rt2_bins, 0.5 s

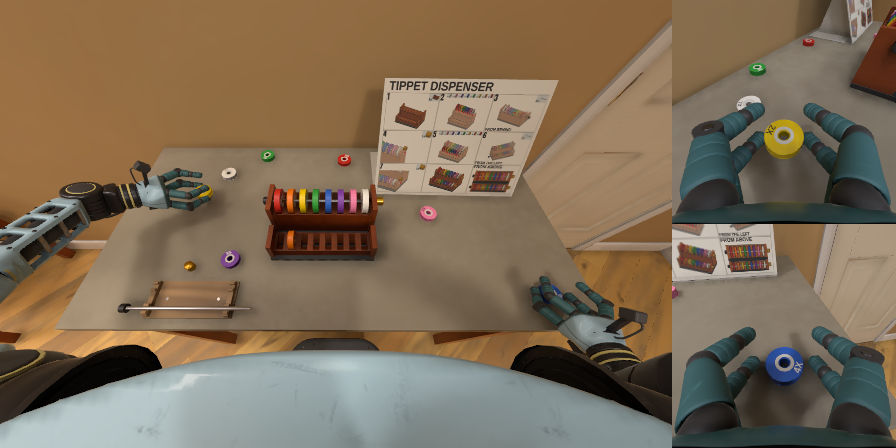R 261 -502 34, 91 -17 -38, -18 -98 1, 58, tips 19 -37 131, 19 37 131, -19 37 131, -19 -37 131. L 538 380 64, 53 -75 -39, -82 -57 -1, 40, tips 19 28 131, 19 -28 131, -19 -29 131, -19 29 131. Base. Head 0 58. Camera 121 1 542, 53 0 -85, 0 -100 0

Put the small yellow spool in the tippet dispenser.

0 128 128 128 128 128 128 122 128 128 128 128 128 128 128 128 128 128 128 128 102 70 175 185 133 125 163 128 128 128 128 128 128 128 129 127 128 127 128 128 128 128 128 128
